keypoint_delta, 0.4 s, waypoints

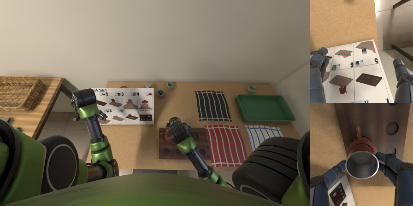R 110 757 213, 0 100 0, -5 0 -100, 53, tips 0 -35 145, 12 36 147, -12 35 147. L -365 661 287, 0 100 0, -96 0 28, 126, tips 0 75 145, 12 -74 147, -12 -74 147. Base. Camera 1645, 0 87 48, 100 0 0

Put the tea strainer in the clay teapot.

R500520500500500486500500514t500510499i500492499m500491499 L499500500501501499502499501 B500500500
